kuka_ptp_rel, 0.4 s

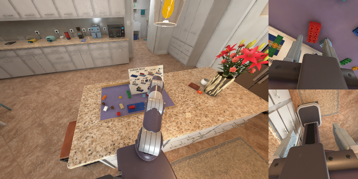R joints -15 1 6 125 0 48 15, 331 -114 1220, 0 0 -100, 0 -100 0, 94. L joints 62 71 8 45 -11 51 -120, 306 719 997, -8 16 -98, -90 -43 0, 52. Torso joints 864. Base. Head 76 45. Camera -39 82 1743, 17 69 -71, 97 -24 0

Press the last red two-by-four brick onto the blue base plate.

R: PTP_REL {A1 -0.04, A2 0.02, A3 0.00, A4 -0.03, A5 -0.01, A6 0.01, A7 0.05}
L: PTP_REL {A1 0.04, A2 1.47, A3 -0.19, A4 -1.01, A5 -0.04, A6 -0.17, A7 0.00}
L: GRIP(48.6)
